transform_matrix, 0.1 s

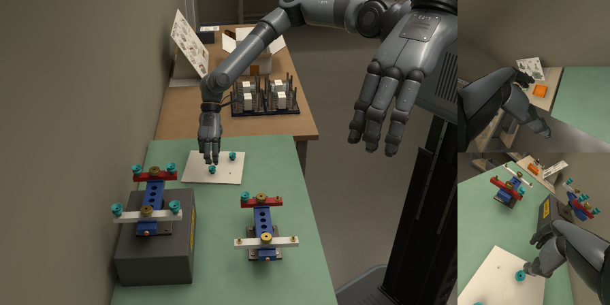R 488 -437 106, -1 2 -100, 68 74 1, 43, tips 16 16 123, 26 76 125, 6 76 124, -13 40 67. L 573 217 589, 0 0 -100, -95 -31 0, 96, tips 17 13 122, 29 -106 123, 6 -107 125, -18 -107 121. Base. Camera 982 519 875, -40 -71 -58, -85 52 -4
right matrix: -0.736 0.677 -0.006 0.488 0.677 0.736 0.016 -0.437 0.015 0.008 -1.000 0.106; gripper: 0.043; thumb: 0.016 0.016 0.123; index: 0.026 0.076 0.125; middle: 0.006 0.076 0.124; ring: -0.013 0.040 0.067
left matrix: 0.310 -0.951 0.002 0.573 -0.951 -0.310 0.004 0.217 -0.004 -0.003 -1.000 0.589; gripper: 0.096; thumb: 0.017 0.013 0.122; index: 0.029 -0.106 0.123; middle: 0.006 -0.107 0.125; ring: -0.018 -0.107 0.121
base: 0.000 0.000 0.000

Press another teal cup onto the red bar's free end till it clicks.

right matrix: -0.738 0.674 -0.003 0.484 0.674 0.738 0.013 -0.465 0.011 0.007 -1.000 0.081; gripper: 0.044; thumb: 0.017 0.017 0.123
left matrix: 0.310 -0.951 0.002 0.573 -0.951 -0.310 0.005 0.217 -0.004 -0.003 -1.000 0.589
